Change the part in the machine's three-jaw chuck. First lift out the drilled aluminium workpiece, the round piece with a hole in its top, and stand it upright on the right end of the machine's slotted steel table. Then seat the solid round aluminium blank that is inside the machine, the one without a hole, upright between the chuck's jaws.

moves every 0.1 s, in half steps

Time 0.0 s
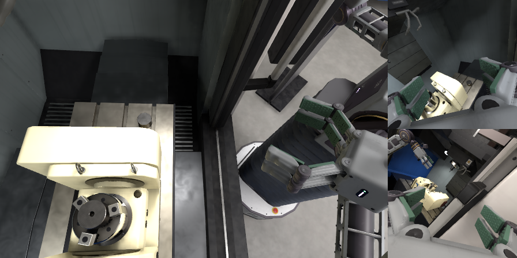C565 R622561401414508450451462578112e690645472 L542573285425529559564511576112e610645212

R504498499 L504496499500500500476
L491504495501496496500
L468514489500488492500
L445526481498480485500
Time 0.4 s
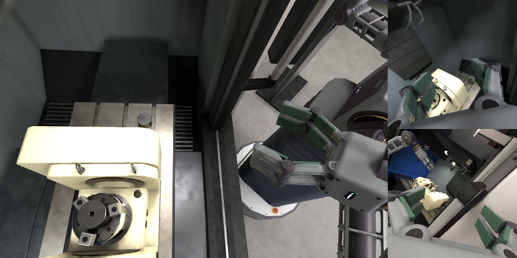C565 R622561401414508450451462578112e690645472 L536576283423533555560508580088e611644212

L428534475499474481500
L421538471499472479500e493466496
L419538470500470477500
L419538470500470477500
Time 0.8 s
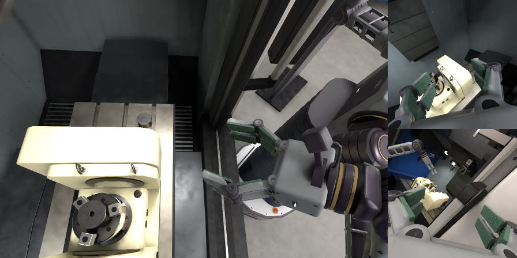C565 R621561401414508450451462578112e690645472 L518585277420547538543500590088e610636211

R506498502 L421538471497470479500
L421538471497470479500e461458506
L419538470499470479500e454460510
L420538473499470479500e450464516
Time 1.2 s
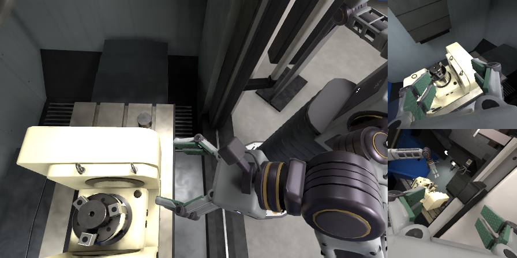C565 R622561401414508450451462578112e690645472 L499594271423561520522495597088e603627212

L420538473497470479500e441468519
L419538470497468479500
L421538471499470479500
L422538473499470479500
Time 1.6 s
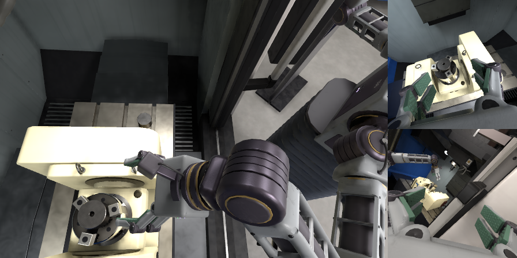C565 R622561401414508450451462578112e690645472 L480603265432574503499495600088e589621217

L420536473497470479500
L420536473497470479500
L422536473499470479500
L434532476498474483500
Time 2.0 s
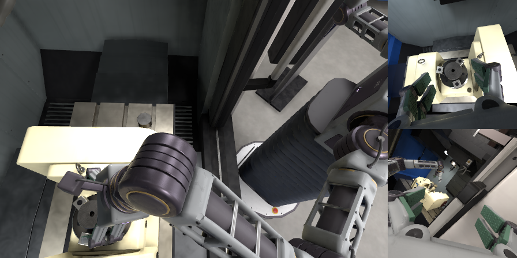C565 R622561401414508450451462578112e690645472 L462612259447584489476498597088e572619229

L449524482497480487500
R506496500 L472512488498486491500
L493502496
hold
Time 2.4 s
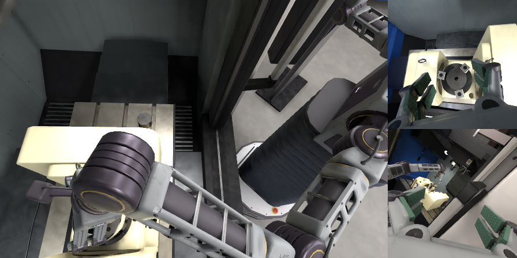C565 R621561401414508450451462578112e690645472 L456615257453587484469500595088e563620237

hold
hold
hold
hold
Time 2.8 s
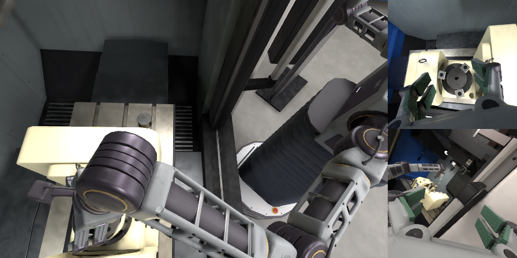C565 R622561401414508450451462578112e690645472 L456615257452587484469500595088e563620237

L504494501
hold
hold
L506494500
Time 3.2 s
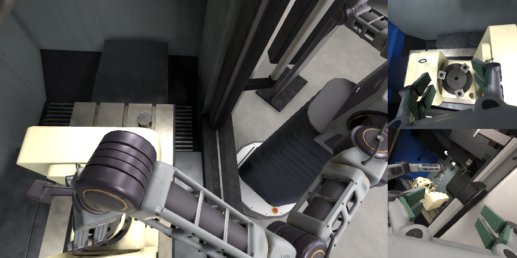C565 R622561401414508449451462578112e690645472 L456615257452587484469500595088e563620237

hold
L502502501500500500494
L498520499500496500500
L494538500499494502500
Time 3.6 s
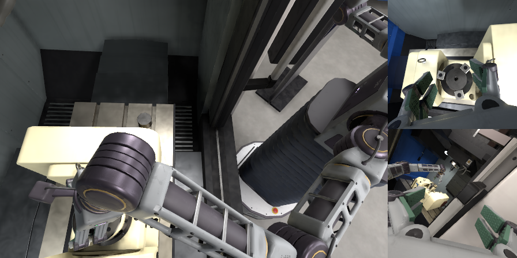C565 R622561401414508450451462578112e690645472 L455618257453587483467500594082e563620236

L494540500499494502500
L498536499
L502528499
L504524499
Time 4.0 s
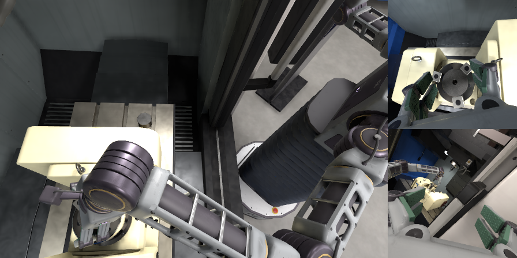C565 R622561401414508449451462578112e690645472 L454627257453586482465500594082e566620233

L504512501
hold
hold
L504496499500500500466
L504496499
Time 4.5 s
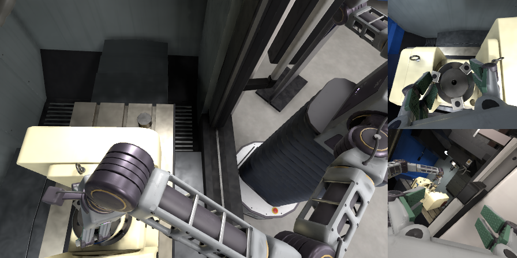C565 R622561401414508450451462578112e690645472 L454628257453586482465500594080e567620233

hold
hold
hold
hold
L504492501
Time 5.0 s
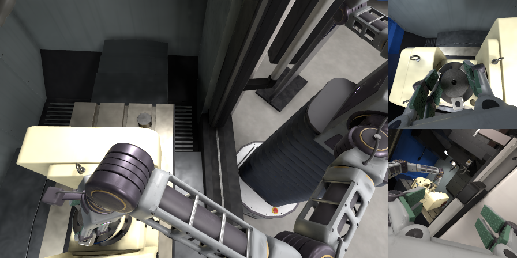C565 R622561401414508450451462578112e690645472 L454628257453586482465500594058e567620232

L504476501
L504454499
L506440500
L508440502
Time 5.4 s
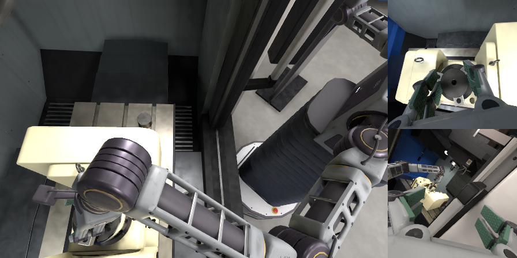C565 R621561401414508450451462578112e690645472 L454621256453586482465500594058e564620236

L506462502
hold
hold
L504494499
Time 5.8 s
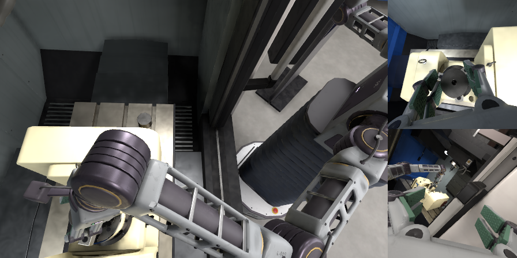C565 R622561401414508450451462578112e690645472 L454617257453586482465500594058e562621238

L507492506
L513492528502504501500
L521490553500508500500
L528488574500512500500
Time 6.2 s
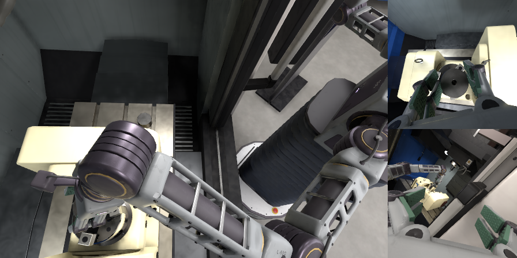C565 R621561401414508450451462578112e690645472 L456616262452586484468500595058e562621238

L532488589500514500500
L536488599500514500500
L537486603500516500500
L536486605501518498500
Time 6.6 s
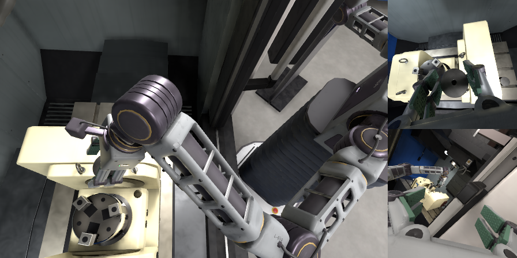C565 R622561401414508450451462578112e690645472 L463615283450586489479500598058e559621241

L537488603502516499500
L537488603502516501500e476502535
L537488601500516500500e476500537
L537486601500516500500
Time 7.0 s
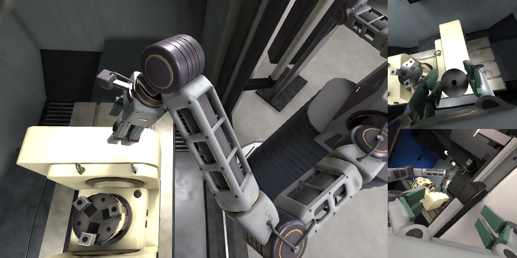C565 R621561401414508450451462578112e690645472 L470613306450586495491500600058e554622247

L537488603500516500500
L535492600500516500500
L535502600500518500500
L534516598502518501500
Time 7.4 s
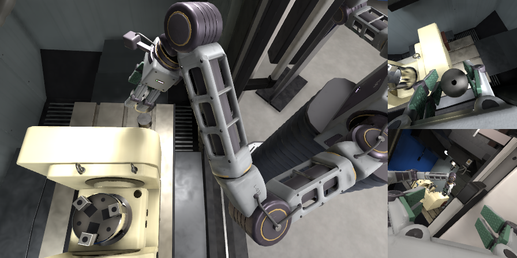C565 R621561401414508450451462578112e690645472 L478613328450586501503500600058e548623258

L533530594502520501500
L530550581500518500500
L526570567500516500500
L519586546500514500500
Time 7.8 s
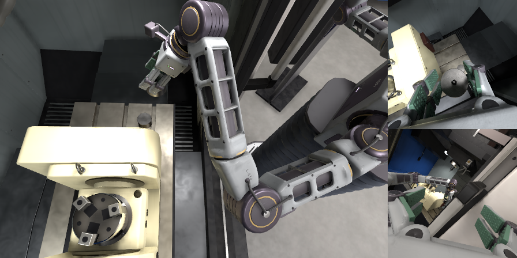C565 R622561401414508450451462578112e690645472 L483625347450586508517500599058e546627262

L513596528500510500500
L509600513502508501500
L505600503502508501500
L504602499501508498500
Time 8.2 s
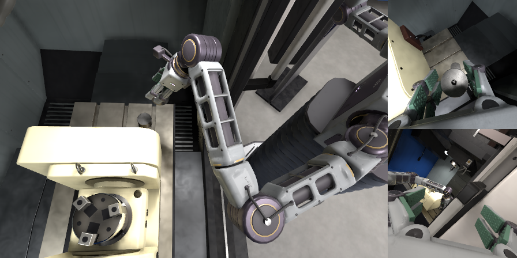C565 R621561401414508449451462578112e690645472 L485648351451586512524500597058e549631256

L502602499500508500500
L503602497500508500500
L505600491500506500500
L505598483500504500500
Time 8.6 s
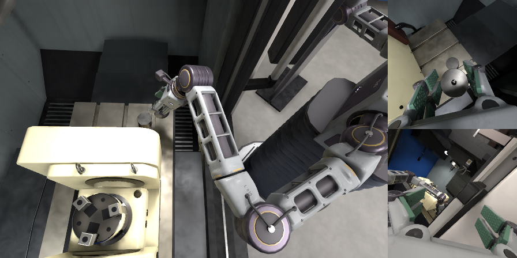C565 R622561401414508450451462578112e690645472 L485671351452586515529499596058e553633250

L502596476
L503582474500502500500
L504568478
L504556485
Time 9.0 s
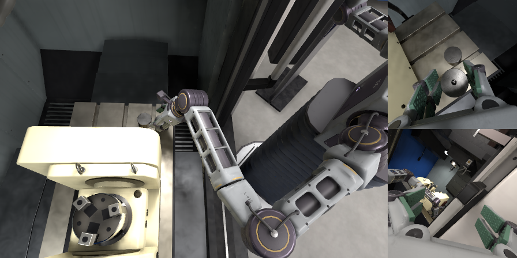C565 R622561401414508450451462578112e690645472 L485691346452586516531499595058e556633246

L504548493
L502540499
L504532499
L504520499e493502511
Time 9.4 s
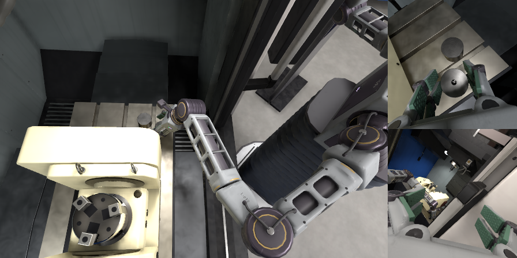C565 R621561401414508450451462578112e690645472 L485702346453587516531499595058e556635246

L504512499
L502500499499500502500
hold
hold
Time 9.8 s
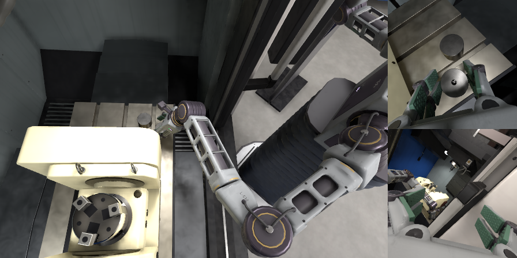C565 R622561401414508450451462578112e690645472 L485704345452586516531500595058e555634246

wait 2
L504498499
L503500497
L503504497
L504494499
hold
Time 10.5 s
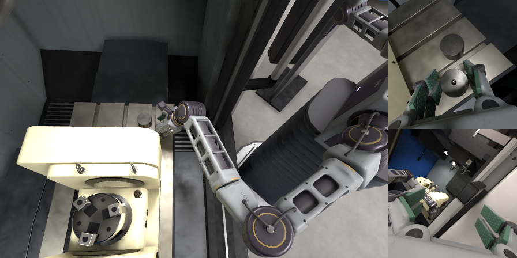C565 R622561401414508450451462578112e690645472 L485704345452586516531500595058e555634246

hold
hold
hold
hold
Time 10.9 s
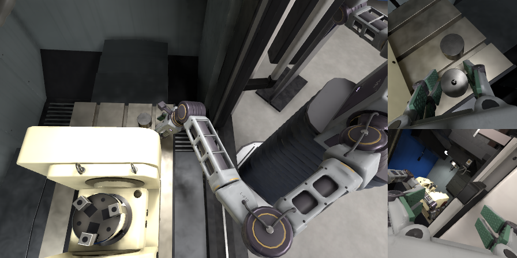C565 R622561401414508450451462578112e690645472 L485704345452586516531500595058e555634246

L502496499500500500516
hold
hold
hold
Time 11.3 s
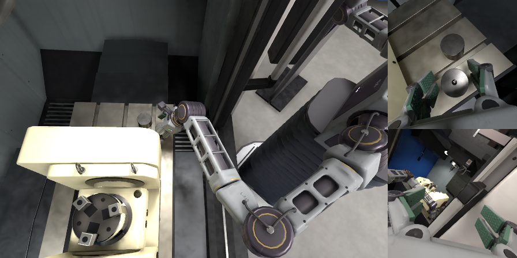C565 R622561401414508450451462578112e690645472 L485704345452586516531500595074e555634246

L502484501500500500508
L504462501
L497446505
L484442512
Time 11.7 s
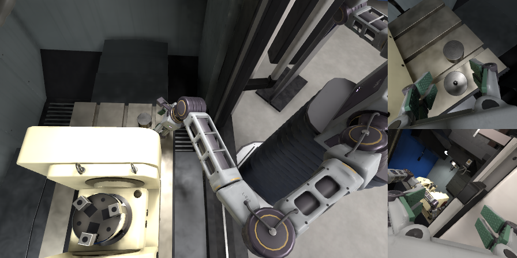C565 R622561401414508450451462578112e690645472 L484696346452586516531500595082e556633246

L467454524
L449476534498500499500
L442488538
L450494532
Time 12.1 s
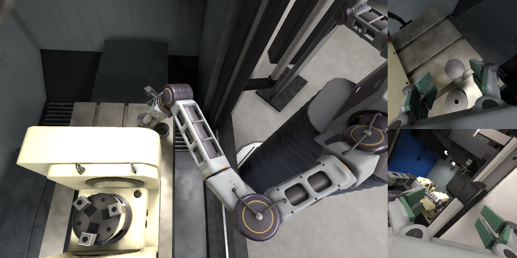C565 R621561401414508450451462578112e690645472 L472692353453587515531500595082e550638255

L468494520
L490496508
hold
hold
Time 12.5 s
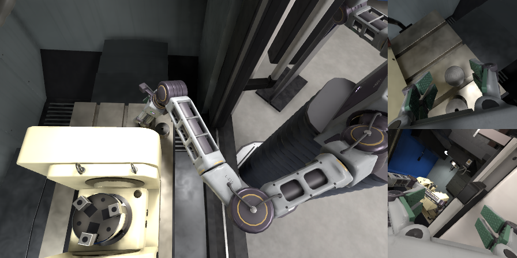C565 R622561401414508450451462578112e690645472 L469692355452587515531500595082e549640259

hold
hold
L491516504
L481534507
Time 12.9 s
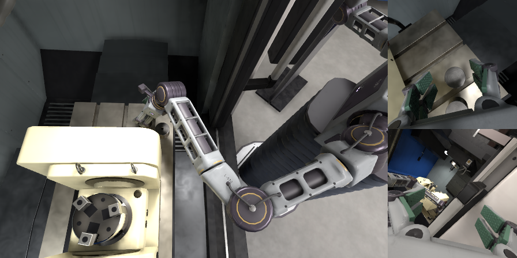C565 R622561401414508450451462578112e690645472 L468695356453587515531500595082e548640260

L484538506
L491534502
L498530499
L502524501
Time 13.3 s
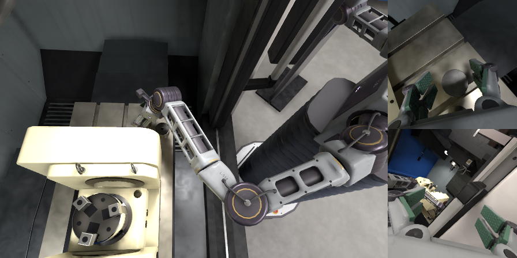C565 R621561401414508450451462578112e690645472 L465703356452587515531500595082e548643263

L504512501
L504502501
hold
L502496499499500502466
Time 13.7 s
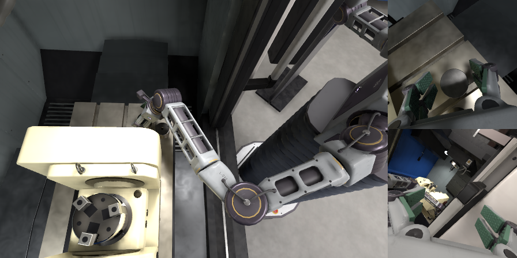C565 R622561401414508450451462578112e690645472 L465704356452587515531500595082e548644263

hold
hold
hold
hold
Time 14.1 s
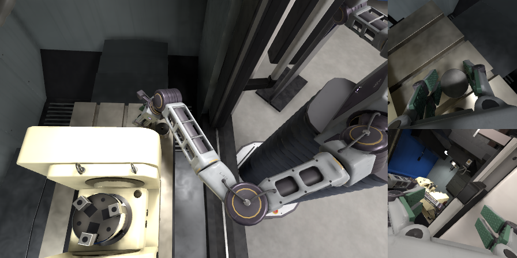C565 R622561401414508450451462578112e690645472 L465704356452586515531500595058e548644263

hold
L504494501
L504484501
L504470501
L502456501
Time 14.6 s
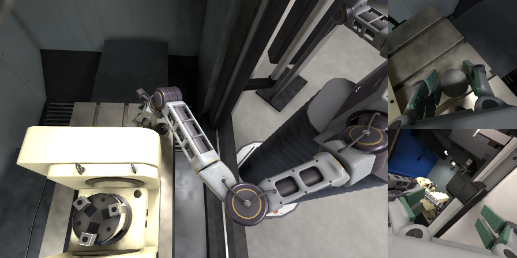C565 R621561401414508450451462578112e690645472 L465701356452586515531501595058e548643263

L504448499
L504448499
L504454501
L504472499
